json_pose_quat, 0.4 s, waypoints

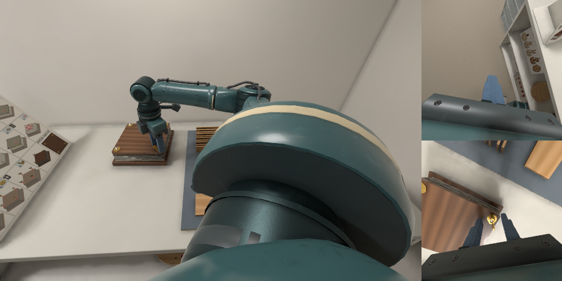R 449 -440 83, 0 0 -100, -91 40 0, 40. L 428 251 203, 37 -1 -93, -1 -100 0, 0. Base. Head -64 40. Camera 66 -77 520, 33 -69 -64, -90 -43 0
{"right": {"position": [0.449, -0.440, 0.083], "rotation": [0.001, -0.546, 0.838, 0.000], "gripper": 0.040}, "left": {"position": [0.428, 0.251, 0.203], "rotation": [0.003, 0.982, -0.002, 0.190], "gripper": 0.000}, "base": [0.000, 0.000, 0.000], "head": [-1.122, 0.699]}

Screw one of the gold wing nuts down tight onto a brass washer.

{"right": {"position": [0.449, -0.441, 0.082], "rotation": [0.001, -0.843, 0.538, -0.003]}, "head": [-1.110, 0.700]}
